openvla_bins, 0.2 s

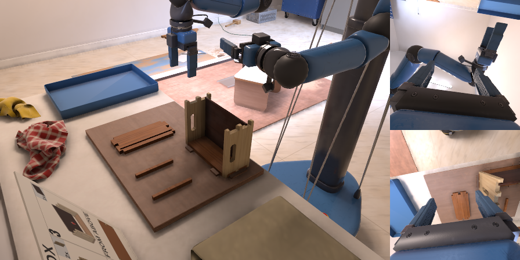R -40 -201 997, 0 83 56, 58 46 -68, 94. L 126 -247 865, -40 -51 76, -92 23 -33, 94. Base. Camera 617, -1 -83 -56

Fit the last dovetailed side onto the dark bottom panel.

128 128 128 128 128 128 255 128 128 128 128 128 128 255 146 128 128
